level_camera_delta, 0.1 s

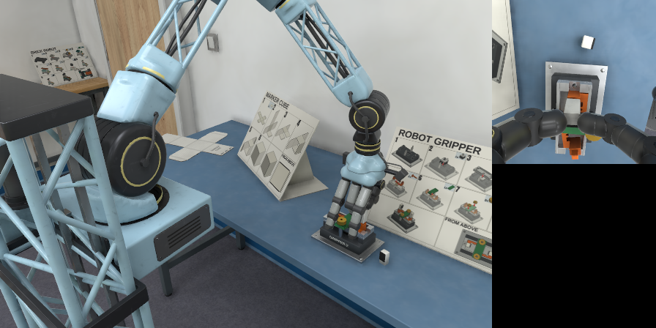R 274 591 883, 3 100 3, -73 4 -69, 10, tips 0 -20 159, 30 95 176, 0 14 160, -30 108 170. Base. Camera 717, -3 44 90, 100 6 0

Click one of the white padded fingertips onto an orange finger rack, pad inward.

R499505501497499499490t500511494i500500500m500484491r500501499 B500500500
